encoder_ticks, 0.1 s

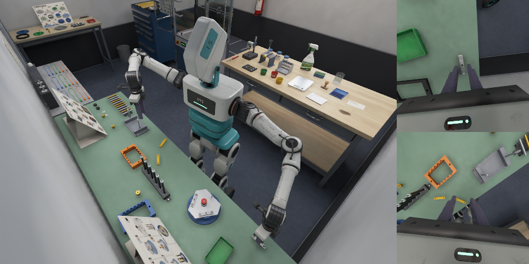R joints 143 64 -123 119 -63 94 106, 354 -295 1110, 0 0 -100, -83 -56 0, 43. L joints 103 73 -123 64 -77 74 70, 437 612 901, 0 0 -100, -99 14 0, 27. Torso joints 400. Base. Camera 874 598 1935, -54 -45 -71, -64 76 0
3679,2773,648,3407,1328,3117,3252,43,3222,2877,653,2775,1167,2887,2842,27,400,0,0,2048

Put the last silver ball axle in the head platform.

3679,2773,648,3408,1328,3117,3252,43,3180,2860,652,2754,1185,2853,2846,27,400,0,0,2048
